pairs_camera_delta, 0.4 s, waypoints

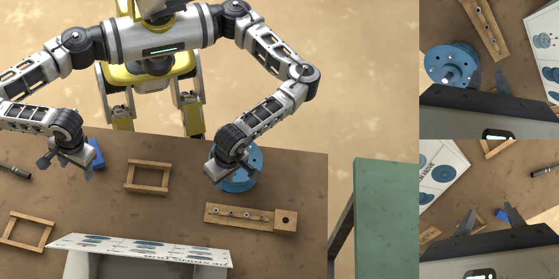R -341 76 1712, -6 53 85, -87 -44 22, 65. L 36 110 1751, -6 53 85, -77 52 -37, 28. Base. Camera 2466, 6 -53 -84

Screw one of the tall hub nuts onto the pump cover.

R: position x=+0 y=+0 z=+0 | L: position x=-18 y=+63 z=+36 rotation rx=+0.4 ry=-6.8 rz=-10.5 | base forward=+0 left=+0 turn_left=+0.0
